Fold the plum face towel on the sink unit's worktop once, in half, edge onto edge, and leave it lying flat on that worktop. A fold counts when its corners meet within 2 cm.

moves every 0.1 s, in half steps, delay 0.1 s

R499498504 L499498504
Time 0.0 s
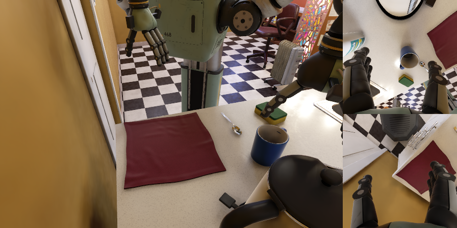C538 R475559407500600499585499448126t500425645i523574647m500574647r477574647e417471457 L567569325501600500414501552126t500576645i523426647m500426647r477426647e611479385

R504496501500498500500t500503500i500496500m500496500r500496500 L495498505500498500500t500496500i500504500m500504500r500504500
R513492496498494500500t500507500i500493500m500493500r500493500 L487498506500494500500t500493500i500508500m500508500r500508500
R526488492498488498500t500510500i500491500m500491500r500491500 L476500510500488500500t500490500i500510500m500510500r500510500
R536486487498482498500t500510500i500490500m500490500r500490500 L468500513500482500500t500489500i500510500m500510500r500510500
R543488484498480498500t500509499i500490499m500490499r500490499 L461504516498480500500t500491500i500510500m500510500r500510500
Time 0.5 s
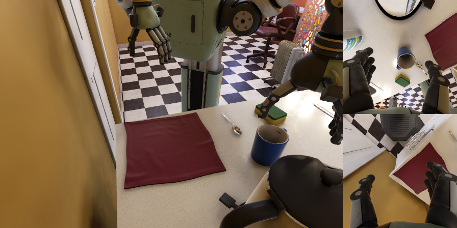C538 R479557406501600499589498454114t500433646i523565647m500565647r477565647e419470455 L563569326501600501411501546114t500567645i523436647m500436647r477436647e610479384

R547494483498480498500t500507499i500489499m500489499r500489499 L459506516498480500500t500493500i500510500m500510500r500510500
R547500483498480498500t500506500i500490500m500490500r500490500 L457508518500480500500t500494500i500511500m500511500r500511500
R547506483496480497500t500506500i500490500m500490500r500490500e536498475 L457510518500480502500t500494500i500511500m500511500r500511500
R547512483496480497500t500507500i500489500m500489500r500489500e537500473 L457512518500482502500t500493500i500511500m500511500r500511500
R547516483496482497500t500509500i500488500m500488500r500488500e535504469 L457514518500482500500t500492499i500511500m500511500r500511500
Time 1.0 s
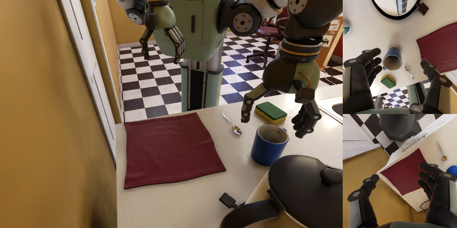C538 R492557400503600498596496471088t500443645i523549647m500549647r477549647e428469449 L552572330501600500404501528087t500557646i523452647m500452647r477452647e606479381

R547522483496482497500t500510500i500488500m500488500r500488500 L459518516500482500500t500491499i500512500m500512500r500512500
R545528485496480497500t500510500i500488500m500488500r500488500 L459520516500480502500t500491500i500512500m500512500r500512500
R543532484496482497500t500510500i500494500m500494500r500494500 L461520514500482502500t500490500i500510500m500510500r500510500
R539534486498484498500t500510500i500495500m500495500r500495500 L463522514500482500500t500490500i500505500m500505500r500505500
R536538487498482498500t500509500i500496500m500496500r500496500 L465526515500482500500t500490500i500503500m500503500r500503500
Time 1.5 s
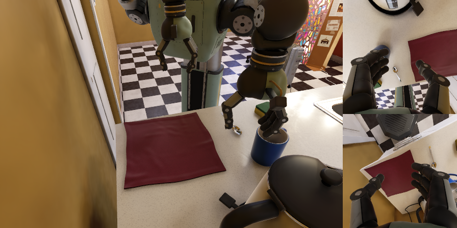C538 R504564395505600496599494488061t500455645i523534647m500534647r477534647e438471440 L541578334501600500401501512059t500545645i523468647m500468647r477468647e601480376

R532540489496482497500t500510499 L468526513500484502500t500490500i500502500m500502500r500502500
R530544491496484497500t500501500i500499500m500499500r500499500 L472526512500484502500t500499500
R528546492496484497500t500507498i500495499m500495499r500495499e526518474 L476526510500484500500t500494499i500505499m500505499r500505499
R525548494496484497500t500502500i500499500m500499500r500499500 L478530509500484500500t500498500i500501500m500501500r500501500
R521550495496484499500t500505500 L478532509498486502500t500495500
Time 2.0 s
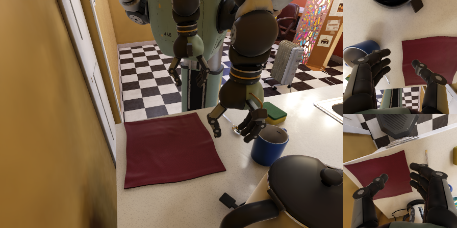C538 R513577391507600495600493505046t500465645i523529646m500529646r477529646e445476431 L533586337501600500400501496046t500536645i523472647m500472647r477472647e595482371

R519550497496486499500t500507500i500497500m500497500r500497500 L482532509498486502500t500493499i500502500m500502500r500502500
R515552496496486497500t500514497i500493499m500493499r500493499 L487530508500486500500t500497500i500499500m500499500r500499500
R512552498498488498500t500501500i500501500m500501500r500501500 L489530506500488500500
R508554499498490500500 L489532504500490500500
R506550501498492500500e515524480 L491530503500492500500
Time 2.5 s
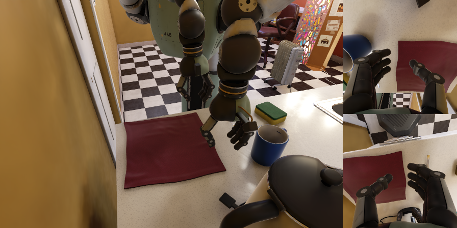C538 R517591389509599494598492517036t500473644i523526646m500526646r477526646e450483424 L529595338500600500401500483042t500531645i523471647m500471647r477471647e591485366

R504544503e513522484 L495526503
R502532502 L497520504
R499524504 L499514504
R499514504 L499506504
hold
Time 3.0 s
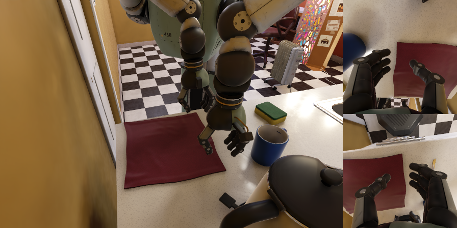C538 R518601389509599494598492520042t500469645i523529646m500529646r477529646e453489420 L528601338500600500402500481043t500532645i523471647m500471647r477471647e588488363

hold
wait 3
R497498504 L499496504
hold
hold
R499498504
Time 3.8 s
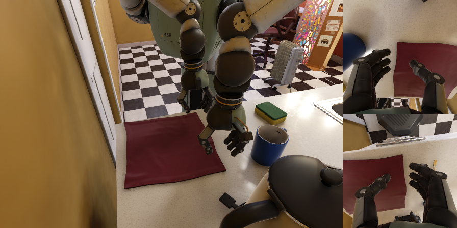C538 R518601389509599494598492520042t500469645i523529646m500529646r477529646e453489419 L528601338500600500402500481043t500532645i523471647m500471647r477471647e588488363

R499508504 L497508504
R499522506 L493524503
R499532506 L491532503498500500500
R499532506 L492532501
R499526504 L496528501
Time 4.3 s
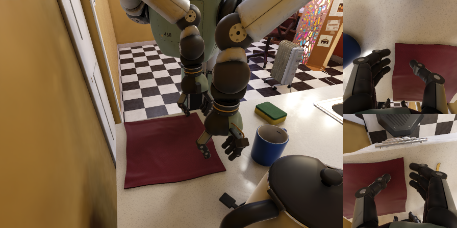C538 R518607389509599494598492520042t500469645i523529646m500529646r477529646e453492418 L527607339500600500402500481043t500532645i523471647m500471647r477471647e586490361

L499520504
R499504504 L499512504
R499502504 L499506504
R499502504
R500502502 L500502502
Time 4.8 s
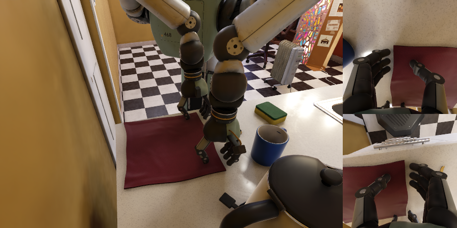C538 R518610390509599494598492520042t500469645i523529646m500529646r477529646e454494416 L527611339500600500402500481043t500532645i523471647m500471647r477471647e584493359

R500504502 L500502502
Rt500499500 L500504502
hold
Rt500499501 L499502504
L499502504
